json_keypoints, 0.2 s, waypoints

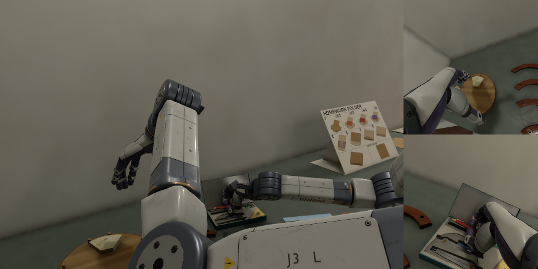R 629 -357 784, 44 1 -90, 68 -66 33, 0, tips 18 36 106, 19 53 108, 7 44 68, -10 41 61, -21 40 55. L 649 6 1016, 0 0 -100, -100 0 0, 96, tips 15 12 123, 21 -106 124, 4 -106 125, -13 -107 122, -28 -104 102. Base. Camera 232 476 1296, 48 -84 -26, -87 -49 -4
{"right": {"points": [575.8, -358.5, 892.1, 621.8, -350.9, 781.0, 635.4, -364.0, 787.6], "thumb": [17.7, 36.3, 106.3], "index": [19.0, 53.2, 108.1], "middle": [6.6, 43.6, 68.4], "ring": [-9.7, 41.2, 61.0], "little": [-21.4, 40.1, 55.0]}, "left": {"points": [649.0, 5.6, 1136.4, 590.9, 5.6, 1016.4, 706.9, 5.6, 1016.3], "thumb": [15.0, 12.0, 123.1], "index": [21.1, -105.6, 124.2], "middle": [4.0, -106.2, 125.3], "ring": [-12.6, -106.9, 121.5], "little": [-28.2, -104.4, 102.2]}, "base": [0.0, 0.0, 0.000]}

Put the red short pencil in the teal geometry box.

{"right": {"points": [576.6, -359.6, 887.1, 622.5, -351.6, 776.0, 636.2, -364.6, 782.6], "thumb": [17.7, 38.3, 105.5], "index": [19.4, 51.1, 106.9], "middle": [6.6, 43.6, 68.6], "ring": [-9.8, 40.9, 61.7], "little": [-20.6, 40.2, 55.5]}, "left": {"points": [649.0, 5.6, 1136.4, 591.0, 5.6, 1016.4, 707.0, 5.6, 1016.4]}, "base": [0.0, 0.1, 0.000]}
